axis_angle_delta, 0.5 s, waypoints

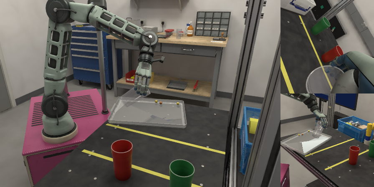R 606 294 183, 0 -21 -98, 93 -35 7, 57, tips 12 5 104, 18 74 105, 4 75 105, -11 74 102, -23 71 92. Camera 1380 -33 528, -85 34 -39, 37 93 0

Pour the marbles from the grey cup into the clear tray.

position: 5.4 -4.4 3.1; rotation: 0.74 -0.50 -0.44 21.1; gripper: 4.2; thumb: 0.0 2.7 -0.4; index: -0.1 -1.4 -0.1; middle: 0.0 -0.8 -0.1; ring: 0.0 -0.4 0.0; little: 0.0 0.1 0.0
